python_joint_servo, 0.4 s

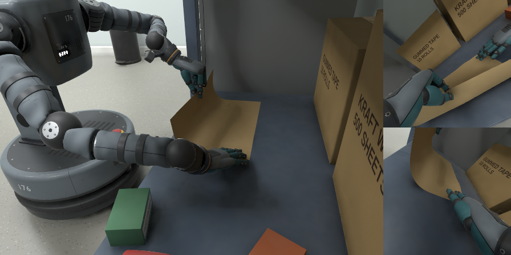R joints 45 16 -32 46 77 -62 -71, 549 -91 198, 7 15 -99, 39 91 16, 31, tips 56 103 75, 26 143 98, 4 156 100, -18 144 98, -40 121 88. L joints 58 60 -77 132 22 -75 76, 438 161 337, 19 1 -98, -98 0 -19, 0, tips 17 -40 126, 19 -53 126, 6 -45 63, -10 -43 56, -22 -42 51. Torso joints 153. Camera 674 -609 681, -29 81 -51, 95 29 -7
right.servo_j([0.790, 0.287, -0.557, 0.797, 1.340, -1.079, -1.247])
right.gripper.move(0.031)
right.move_thumb(0.056, 0.103, 0.075)
right.move_index(0.026, 0.143, 0.098)
right.move_middle(0.004, 0.156, 0.100)
right.move_ring(-0.018, 0.144, 0.098)
right.move_little(-0.040, 0.121, 0.088)
left.servo_j([1.020, 1.040, -1.335, 2.297, 0.392, -1.316, 1.330])
left.gripper.move(0.000)
left.move_thumb(0.017, -0.040, 0.126)
left.move_index(0.019, -0.053, 0.126)
left.move_middle(0.006, -0.045, 0.063)
left.move_ring(-0.010, -0.043, 0.056)
left.move_little(-0.022, -0.042, 0.051)
torso.move(0.153)

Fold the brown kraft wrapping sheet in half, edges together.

right.servo_j([0.692, 0.353, -0.572, 1.001, 1.299, -1.084, -1.127])
right.gripper.move(0.029)
right.move_index(0.026, 0.141, 0.099)
right.move_middle(0.005, 0.153, 0.102)
right.move_ring(-0.017, 0.143, 0.099)
right.move_little(-0.040, 0.123, 0.085)
left.servo_j([1.216, 0.881, -1.255, 1.955, 0.916, -1.408, 1.032])
left.move_thumb(0.016, -0.058, 0.120)
left.move_index(0.020, -0.037, 0.120)
left.move_ring(-0.011, -0.044, 0.055)
